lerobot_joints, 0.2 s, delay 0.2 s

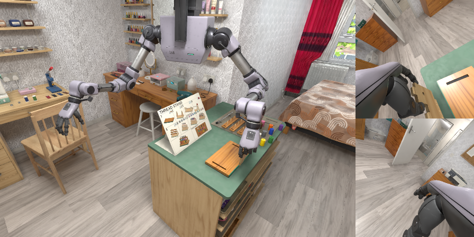R joints 21 22 82 23 -67 -3, 592 -425 960, 0 0 -100, 100 0 0, 96, tips 15 -12 123, 26 105 124, 5 106 125, -16 106 122, -40 102 103. L joints -13 44 110 37 -73 5, 374 463 926, -29 12 -95, -95 13 30, 27, tips 15 -18 124, 23 -75 126, 5 -45 63, -12 -43 56, -28 -40 51. Torso joints 734. Base. Camera 1154 424 1510, -80 -33 -49, -39 92 2
{"right_j1.pos": 21.4, "right_j2.pos": 21.7, "right_j3.pos": 82.0, "right_j4.pos": 22.7, "right_j5.pos": -67.0, "right_j6.pos": -3.2, "right_grip.pos": 100, "right_thumb_x.pos": 15.0, "right_thumb_y.pos": -12.0, "right_thumb_z.pos": 123.1, "right_index_x.pos": 25.9, "right_index_y.pos": 105.4, "right_index_z.pos": 124.4, "right_middle_x.pos": 5.0, "right_middle_y.pos": 106.2, "right_middle_z.pos": 125.3, "right_ring_x.pos": -16.1, "right_ring_y.pos": 106.2, "right_ring_z.pos": 121.7, "right_little_x.pos": -39.7, "right_little_y.pos": 102.0, "right_little_z.pos": 103.2, "left_j1.pos": -13.1, "left_j2.pos": 44.4, "left_j3.pos": 110.4, "left_j4.pos": 37.0, "left_j5.pos": -72.8, "left_j6.pos": 5.4, "left_grip.pos": 28, "left_thumb_x.pos": 15.0, "left_thumb_y.pos": -17.9, "left_thumb_z.pos": 124.3, "left_index_x.pos": 23.0, "left_index_y.pos": -74.9, "left_index_z.pos": 125.5, "left_middle_x.pos": 5.0, "left_middle_y.pos": -44.6, "left_middle_z.pos": 63.1, "left_ring_x.pos": -11.8, "left_ring_y.pos": -43.1, "left_ring_z.pos": 56.1, "left_little_x.pos": -27.8, "left_little_y.pos": -40.2, "left_little_z.pos": 51.3, "t1.pos": 734.2, "forward.pos": 0.0, "left.pos": 0.0, "turn_left.pos": 0.0}

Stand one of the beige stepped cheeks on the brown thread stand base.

{"right_j1.pos": 21.4, "right_j2.pos": 21.7, "right_j3.pos": 82.0, "right_j4.pos": 22.7, "right_j5.pos": -67.0, "right_j6.pos": -3.2, "right_grip.pos": 100, "right_thumb_x.pos": 15.0, "right_thumb_y.pos": -11.9, "right_thumb_z.pos": 123.1, "right_index_x.pos": 25.9, "right_index_y.pos": 105.4, "right_index_z.pos": 124.4, "right_middle_x.pos": 5.0, "right_middle_y.pos": 106.2, "right_middle_z.pos": 125.3, "right_ring_x.pos": -16.1, "right_ring_y.pos": 106.2, "right_ring_z.pos": 121.8, "right_little_x.pos": -39.7, "right_little_y.pos": 102.0, "right_little_z.pos": 103.2, "left_j1.pos": -13.4, "left_j2.pos": 42.2, "left_j3.pos": 112.9, "left_j4.pos": 42.8, "left_j5.pos": -73.3, "left_j6.pos": -11.6, "left_grip.pos": 12, "left_thumb_x.pos": 17.7, "left_thumb_y.pos": -36.2, "left_thumb_z.pos": 121.3, "left_index_x.pos": 21.0, "left_index_y.pos": -58.2, "left_index_z.pos": 121.7, "left_middle_x.pos": 5.0, "left_middle_y.pos": -44.6, "left_middle_z.pos": 63.9, "left_ring_x.pos": -11.6, "left_ring_y.pos": -42.8, "left_ring_z.pos": 56.8, "left_little_x.pos": -27.5, "left_little_y.pos": -40.3, "left_little_z.pos": 51.2, "t1.pos": 734.2, "forward.pos": 0.0, "left.pos": 0.0, "turn_left.pos": 0.0}
